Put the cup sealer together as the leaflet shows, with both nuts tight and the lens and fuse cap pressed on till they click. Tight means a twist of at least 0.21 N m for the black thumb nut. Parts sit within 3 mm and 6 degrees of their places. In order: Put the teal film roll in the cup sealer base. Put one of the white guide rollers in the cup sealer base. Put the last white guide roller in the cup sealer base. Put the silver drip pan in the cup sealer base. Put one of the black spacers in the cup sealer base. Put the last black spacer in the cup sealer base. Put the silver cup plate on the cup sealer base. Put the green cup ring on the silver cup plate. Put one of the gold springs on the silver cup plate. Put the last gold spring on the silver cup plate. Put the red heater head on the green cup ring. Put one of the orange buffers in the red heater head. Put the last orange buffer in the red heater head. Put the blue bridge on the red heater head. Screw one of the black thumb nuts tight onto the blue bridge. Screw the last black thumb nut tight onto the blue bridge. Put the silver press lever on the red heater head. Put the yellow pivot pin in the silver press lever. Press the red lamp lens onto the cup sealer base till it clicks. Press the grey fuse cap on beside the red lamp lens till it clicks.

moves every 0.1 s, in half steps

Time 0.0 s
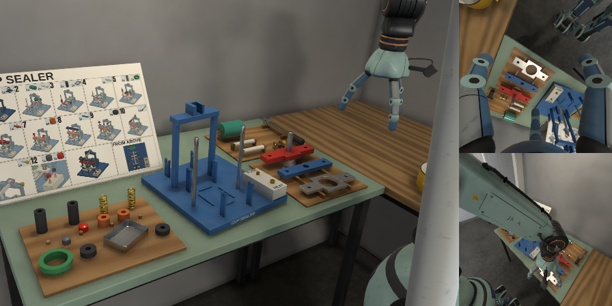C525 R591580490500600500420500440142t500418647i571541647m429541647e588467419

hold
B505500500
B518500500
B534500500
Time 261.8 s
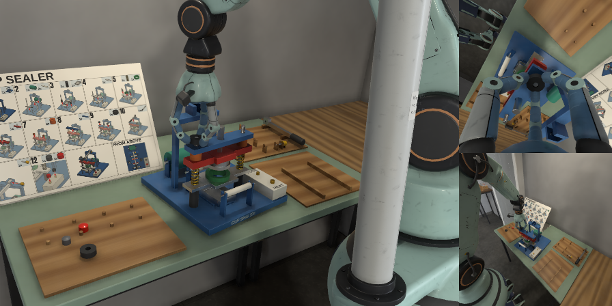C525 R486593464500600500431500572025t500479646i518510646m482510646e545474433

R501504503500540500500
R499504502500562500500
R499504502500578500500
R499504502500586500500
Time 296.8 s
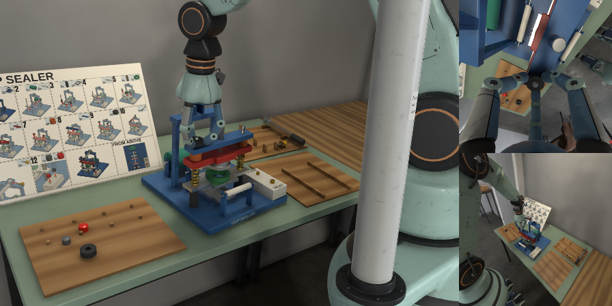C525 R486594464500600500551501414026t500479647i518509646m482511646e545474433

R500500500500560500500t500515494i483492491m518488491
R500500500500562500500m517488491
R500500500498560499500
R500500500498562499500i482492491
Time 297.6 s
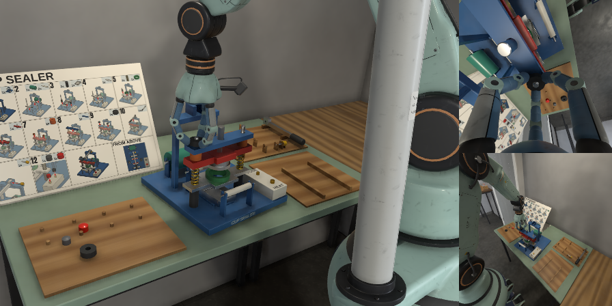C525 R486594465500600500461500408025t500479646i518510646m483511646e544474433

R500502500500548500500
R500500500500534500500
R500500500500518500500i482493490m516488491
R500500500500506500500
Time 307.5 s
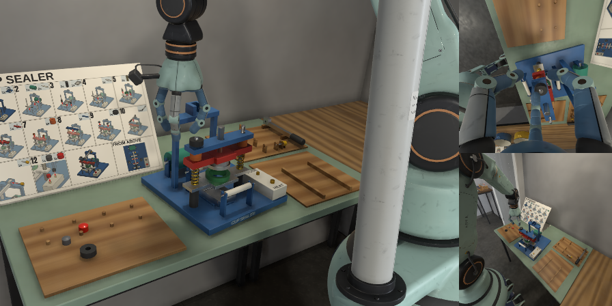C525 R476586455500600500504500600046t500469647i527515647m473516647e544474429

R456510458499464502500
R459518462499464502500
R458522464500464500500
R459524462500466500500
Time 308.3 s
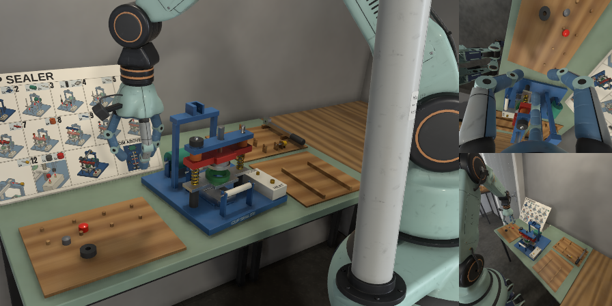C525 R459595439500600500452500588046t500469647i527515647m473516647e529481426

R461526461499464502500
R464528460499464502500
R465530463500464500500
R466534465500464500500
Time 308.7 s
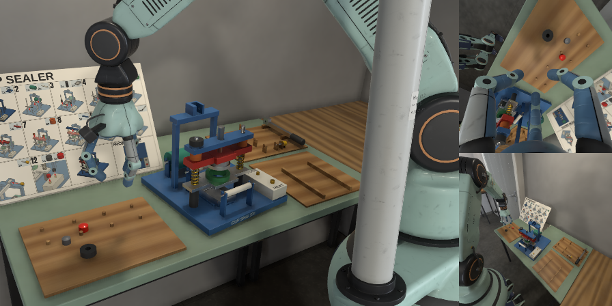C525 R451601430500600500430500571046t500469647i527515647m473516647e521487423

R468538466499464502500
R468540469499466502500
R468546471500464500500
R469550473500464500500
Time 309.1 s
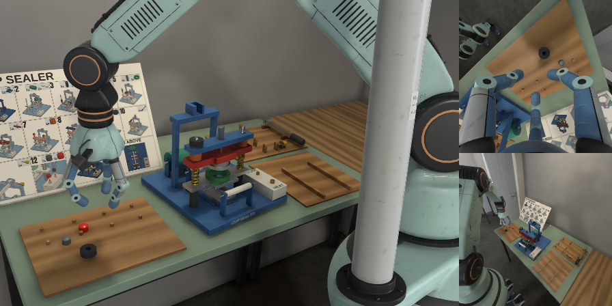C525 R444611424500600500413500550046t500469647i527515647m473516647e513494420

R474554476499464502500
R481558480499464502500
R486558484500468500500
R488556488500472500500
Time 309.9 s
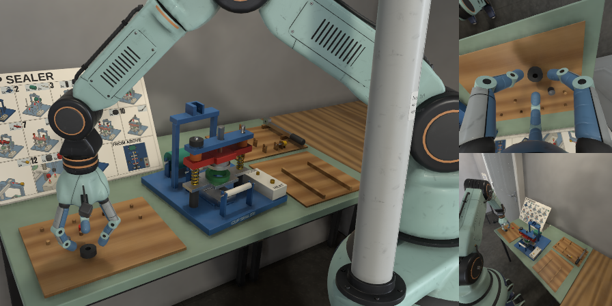C525 R438629419500600500401500517046t500469647i527515647m473516647e503508418

R500500500
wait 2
R500504500
R500510500
R502518501
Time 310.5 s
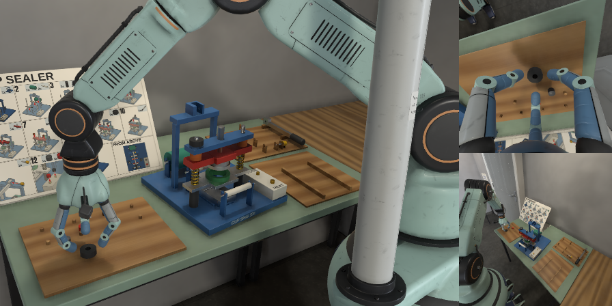C525 R438630418500600500401500517046t500469647i527515647m473516647e502509418

R502522501
R502524501
R502522501
R500516500
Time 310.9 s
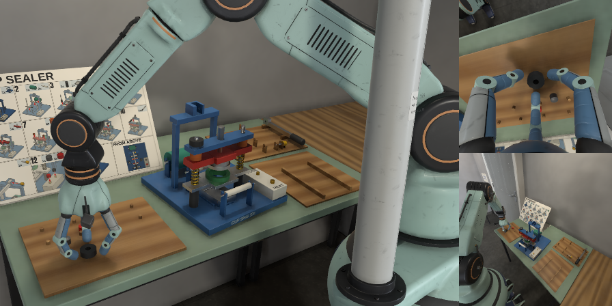C525 R439635419500600500401500517046t500469647i527515647m473516647e501511418

R500510500
R500506500
hold
hold
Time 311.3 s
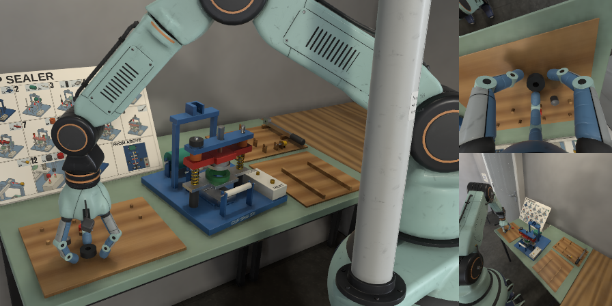C525 R439636419500600500401500517046t500469647i527515647m473516647e500512418

hold
Rt500505500i495498500m505497500
hold
Rt500505500i495498500
Rt500505500i496497500m505497500
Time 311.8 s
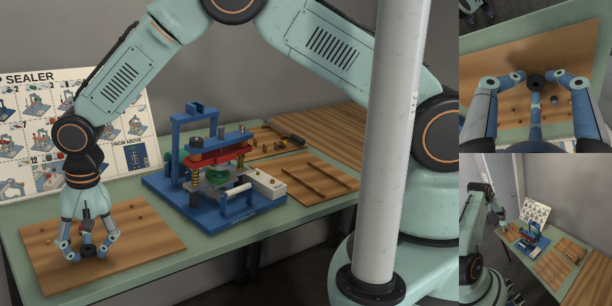C525 R439636419500600500401500517036t500474647i522513647m478513647e500512418

Rt500505500i496497500m505497500
Rt500505500i496497500m505497500
Rt500505500i495497500m505497500
Rt500501499i498499499m502498499
Rt500506497i492496496m508495496
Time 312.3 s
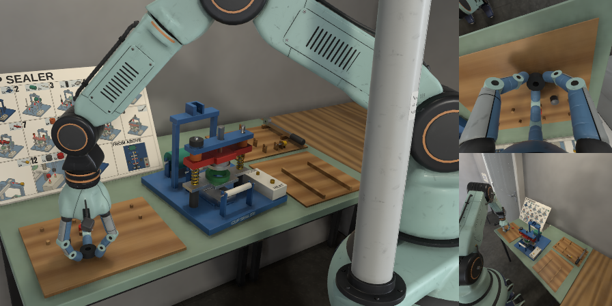C525 R438636419500600500401500517028t500479647i519511647m481511648e500512418

Rt500511495i486492493m514492492
Rt500514494i483490491m517490491
Rm516491491
hold
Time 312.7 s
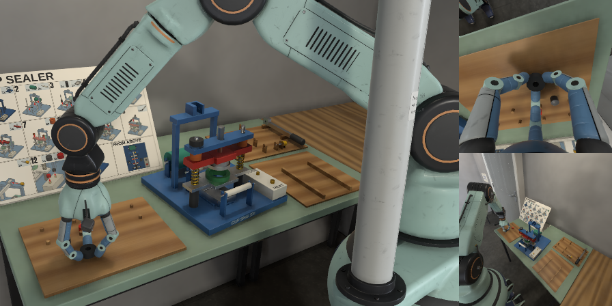C525 R439636419500600500401500517025t500480646i518510646m483510646e500512418

hold
R500490500500498500500
R500478500500496500500
R500464500500492500500
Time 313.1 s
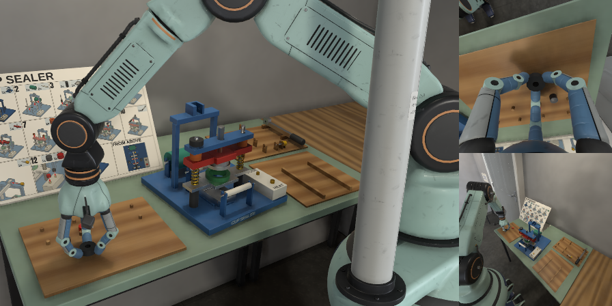C525 R438634419500600500401500516025t500480646i518510646m483510646e501511418

R502452501500490500500
R508440506500486500500
R516434512500478500500
R526430524500470500500
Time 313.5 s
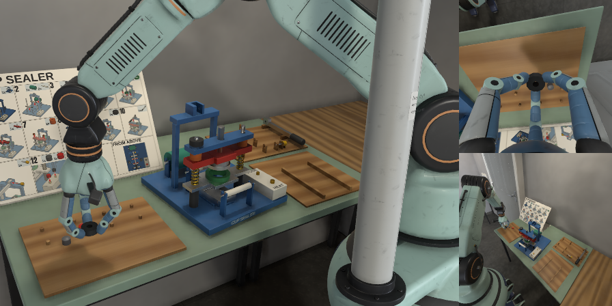C525 R440622420499600500400499504025t500480646i518510646m483510646e507502419

R534426530501464498500
R538428532501464498500
R540428531501462498500
R540426531501462498500
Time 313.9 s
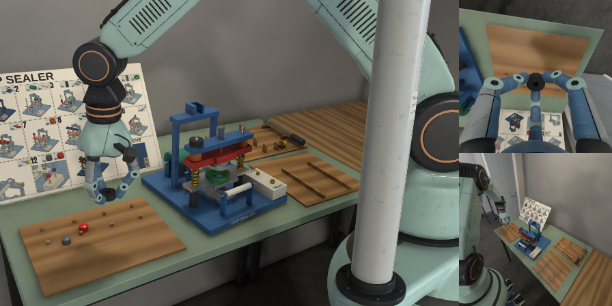C525 R448606427499600500403499476025t500480646i518510646m483510646e518490421

R538430532500464500500
R536432536500462500500
R535438537501462498500
R538444536501462498500
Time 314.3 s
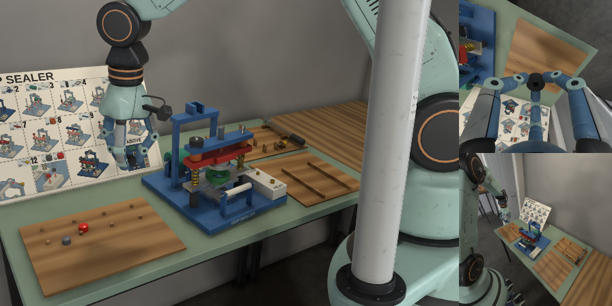C525 R456591434499600500413499450025t500480646i518510646m483510646e529481423

R541452538501462498500
R544460537501462498500
R543466539501462498500
R544474542501462498500
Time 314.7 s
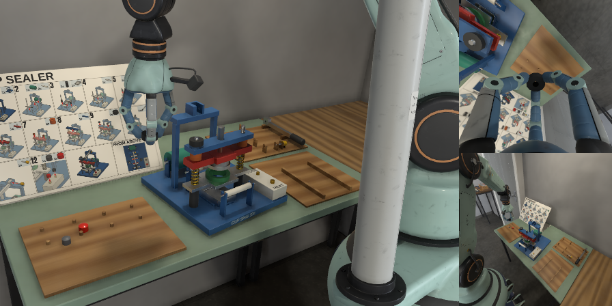C525 R466582443499600500431500428025t500480646i518510646m483510646e539475425

R546480547501462498500
R548486548500464500500
R548492548500464500500m515492493
R548498548501462498500
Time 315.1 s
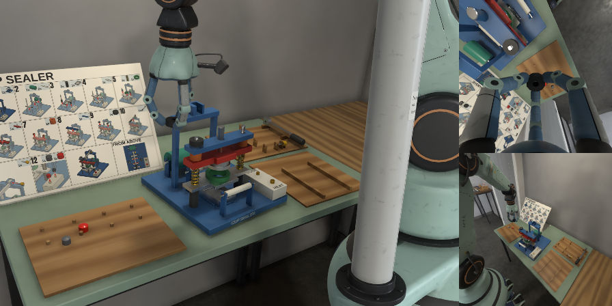C525 R476579453499600500454499411025t500480646i518510646m483510646e547472427

R548500548501462498500
R550500547501462498500
R550500547501462498500
R550502544500462500500
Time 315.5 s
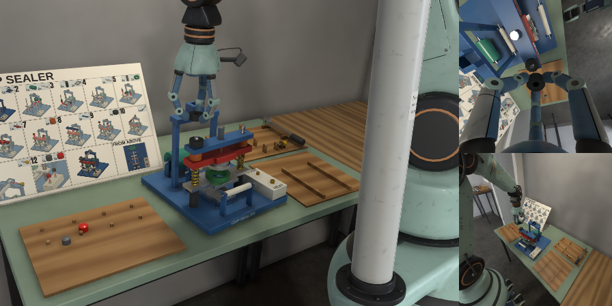C525 R487579463500600500481500402025t500480646i518510646m483510646e552470428

R551504545500462500500
R550500547503462499500
R550498549503462499500
R551500550501462498500
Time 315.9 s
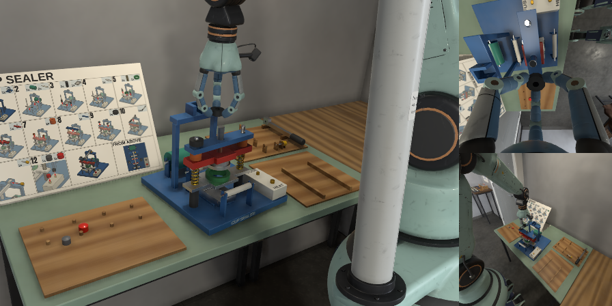C525 R498579473499600500510500401025t500480646i518510646m483510646e556469430

R550502547501464498500
R549508546500464500500
R545518544500466500500
R535526533501476498500
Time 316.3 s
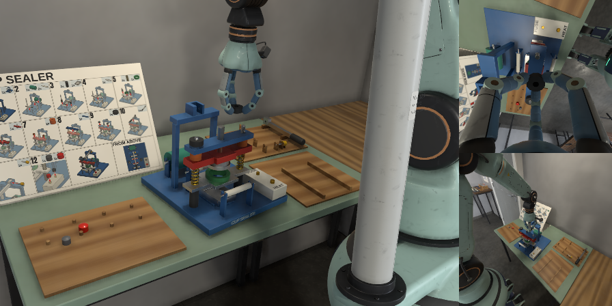C525 R508581484499600499536500407025t500480646i518510646m483510646e559469433

R523530522503486499500
R514528513503492499500
R510522507500494500500
R507516504500496500500
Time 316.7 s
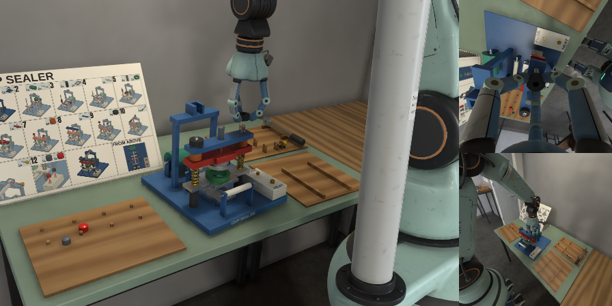C525 R512587487500600500543500410025t500480646i518510646m483511646e557470436

R505512504
hold
R500502500500498500500
R501500498
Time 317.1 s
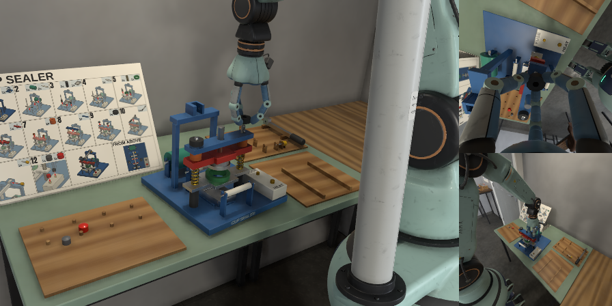C525 R512588488500600500545500410025t500480646i518510646m483511646e557471437

hold
hold
hold
R500502500
R500504500
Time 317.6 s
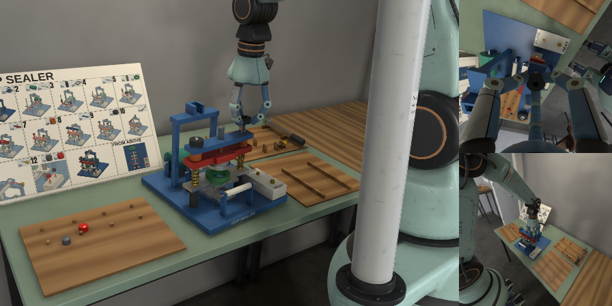C525 R513589487500600500545500411025t500480646i518510646m483511646e557471437

R502504501
R502504501
R500506500
R500506500i484490491m514491493
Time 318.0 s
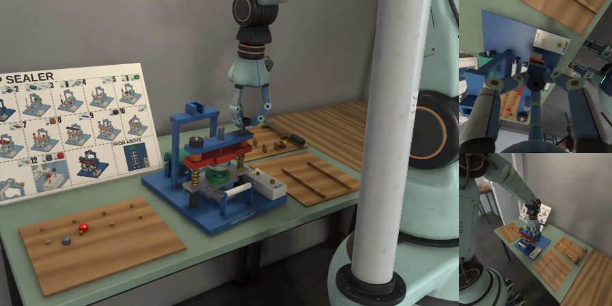C525 R513590487500600500545500411025t500480646i518510646m483511646e557471437

R500504500
R500506500
R498508499
hold
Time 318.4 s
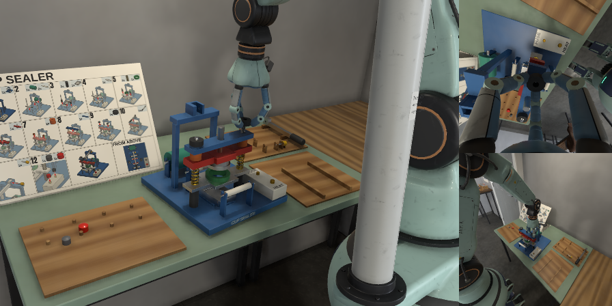C525 R513590487500600500545500411025t500480646i518510646m483510646e557471437

R500508500
hold
hold
R500506500
R500504500
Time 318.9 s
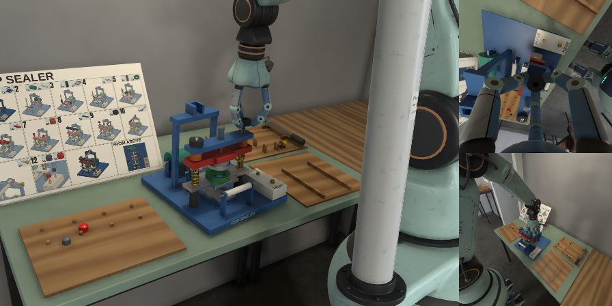C525 R513590487500600500545500411025t500480646i518510646m483510646e557471437

R498502499
hold
R499502502
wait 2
R498502499
hold
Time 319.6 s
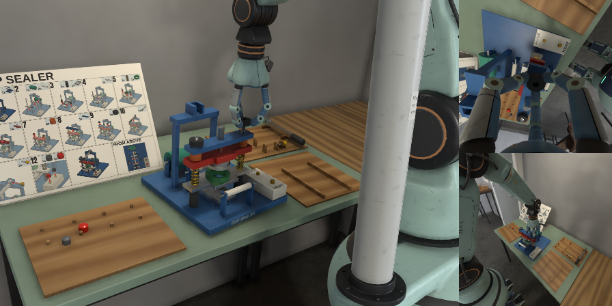C525 R513590488500600500545500411025t500480646i518510646m483510646e557471437

R498504499
R500506500
hold
R500504500
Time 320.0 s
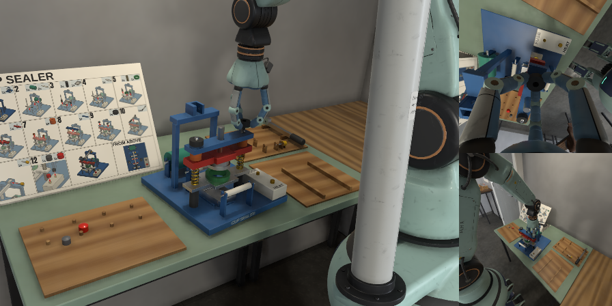C525 R513591487500600500545500411025t500480646i518510646m483510646e556471438

hold
hold
hold
R500502500
hold
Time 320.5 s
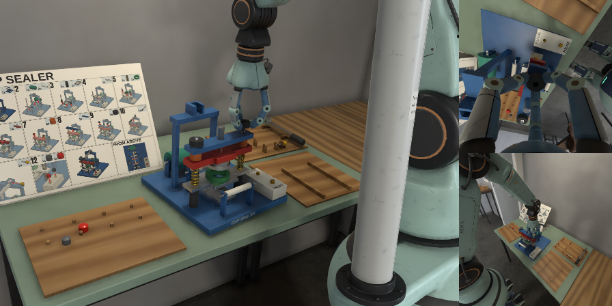C525 R512591487500600500545500411025t500480646i518510646m483510646e556472438

R500502500
R500504500
hold
R500504500
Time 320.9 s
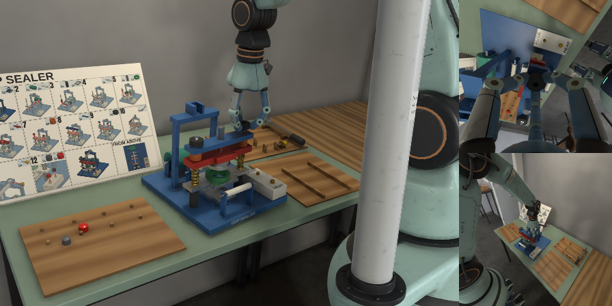C525 R512592487500600500545500411025t500480646i518510646m483510646e556472438

R500504500
R500504500
R500504500
hold
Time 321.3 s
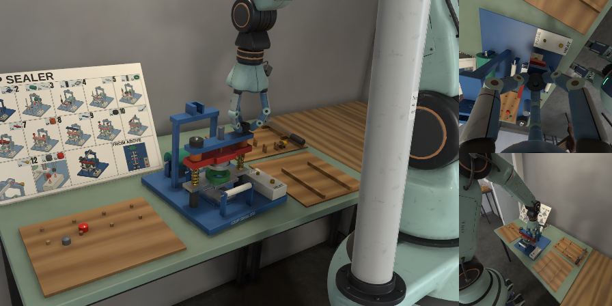C525 R512593487500600500545500411025t500480646i518510646m483510646e555472439

R500502500
hold
hold
R500502500500520500500
R500502500500544500500m515492492
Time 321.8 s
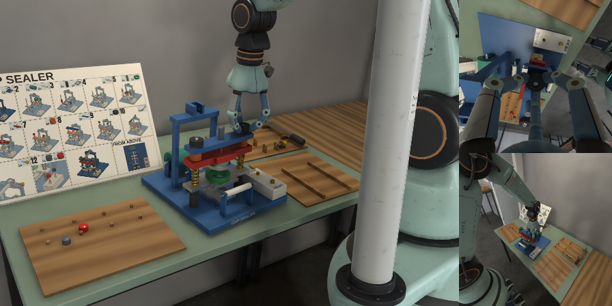C525 R512593487500600500535500406025t500480646i518510646m483510646e555472439

R500502500500568500500
R500502500500586500500
R500502500500594500500
R501502498500598500500
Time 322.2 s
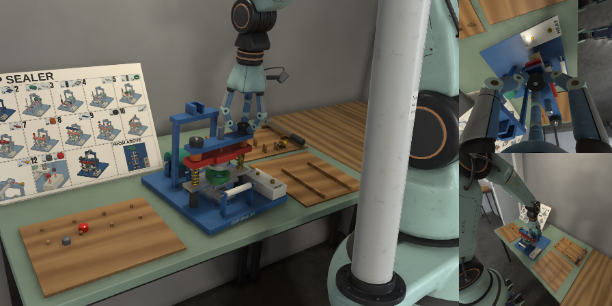C525 R512593488500600500472500404025t500480646i518510646m483511646e555472439

R501502498498596499500
R501502498498596499500
R501502498500596500500
R501502498500596500500
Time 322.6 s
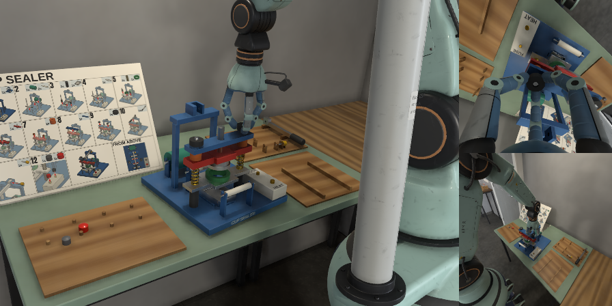C525 R512593488500600500416500446025t500480646i518510646m483510646e555472439

R501502498500596500500
R501502498500596500500
R501502498499596502500
R498502499499596502500
